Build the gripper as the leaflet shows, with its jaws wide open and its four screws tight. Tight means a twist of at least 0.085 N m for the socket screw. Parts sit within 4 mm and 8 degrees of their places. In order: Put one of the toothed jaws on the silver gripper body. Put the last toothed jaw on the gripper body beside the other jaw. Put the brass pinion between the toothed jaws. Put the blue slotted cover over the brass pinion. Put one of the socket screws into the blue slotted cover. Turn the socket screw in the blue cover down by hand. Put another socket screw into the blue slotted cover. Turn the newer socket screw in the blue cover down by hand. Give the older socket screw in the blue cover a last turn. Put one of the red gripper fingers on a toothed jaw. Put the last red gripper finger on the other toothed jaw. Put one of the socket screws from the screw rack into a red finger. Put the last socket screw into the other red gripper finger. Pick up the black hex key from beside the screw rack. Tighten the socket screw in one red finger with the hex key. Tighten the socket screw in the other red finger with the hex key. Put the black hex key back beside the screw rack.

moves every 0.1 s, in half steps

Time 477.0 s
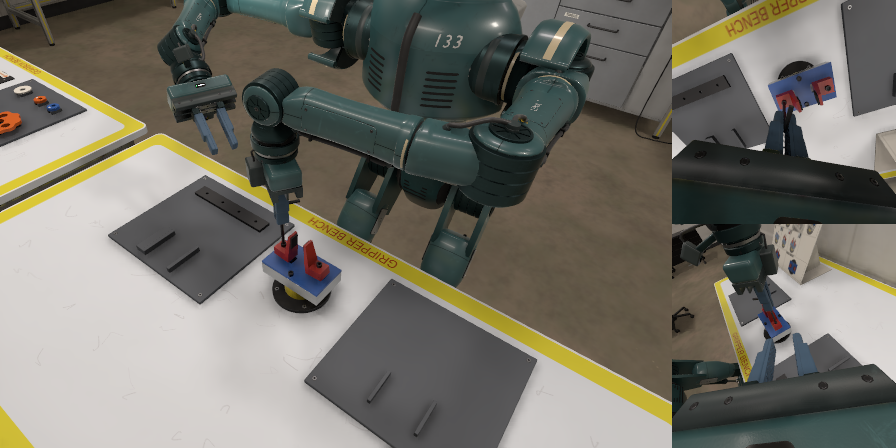C543 R456609415545547424414499449026e435580531 L482624386502600499528499404004e551574358

L500508500500570500500
L500508500500572500500
L500506500500572500500
L500506500500572500500
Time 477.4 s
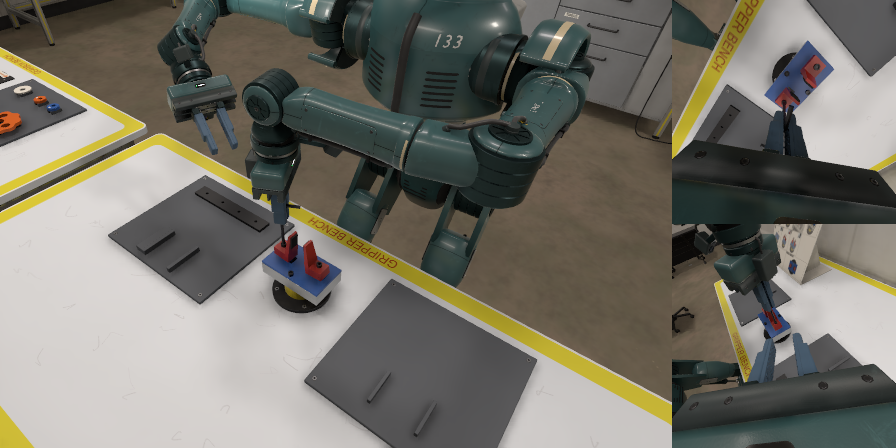C543 R456609415545547424414499449026e435580531 L481624386501600499476499403004e551574358

L500508500500572500500
L500508500500570500500
L500506500500570500500
L500506498502572500500
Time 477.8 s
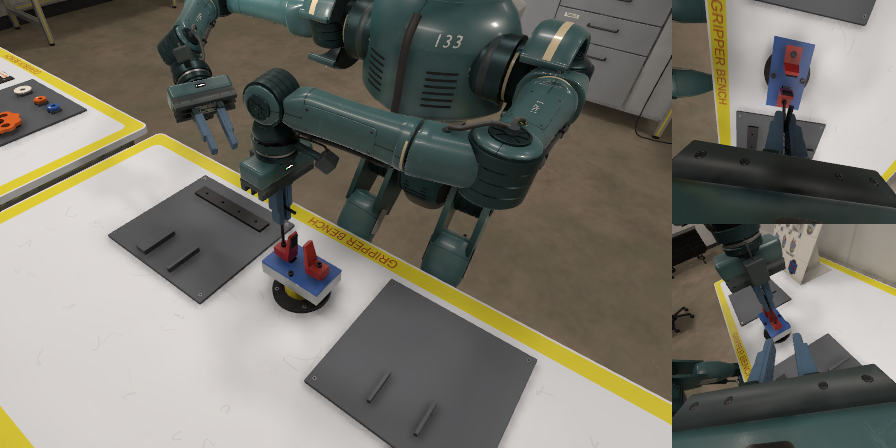C543 R456609415545547424414499449026e435580531 L481624387500600498436499423004e551574358

L500508498502572500500
L500506500500570500500
L500506500500570500500
L500508500500572500500
